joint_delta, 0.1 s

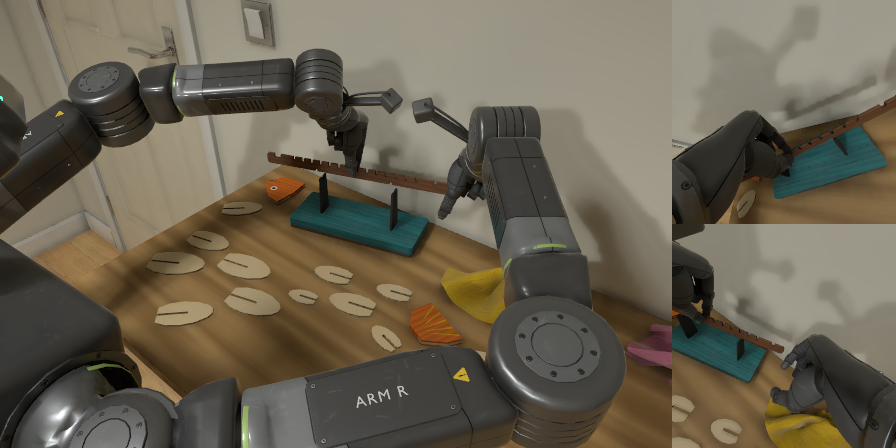R joints 110 49 -87 81 95 -60 30, 637 -220 140, -6 32 -95, 99 17 0, 18, tips 15 23 124, 15 70 125, 6 43 73, -10 40 65, -22 39 59. L joints 116 1 -95 60 69 -84 77, 655 -29 140, 2 0 -100, -96 -29 -2, 0, tips 15 -38 124, 16 -55 126, 7 -44 73, -10 -40 64, -21 -39 58. Torso joints 179. Base. Camera -17 -486 604, 65 49 -59, 58 -82 -4

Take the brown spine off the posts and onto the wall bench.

R474496525443557513450501t500500500i500501501r500500501l500500501 L504562495654453477592501t500496499i501505499m500500497r500500498l500500498 B500500500
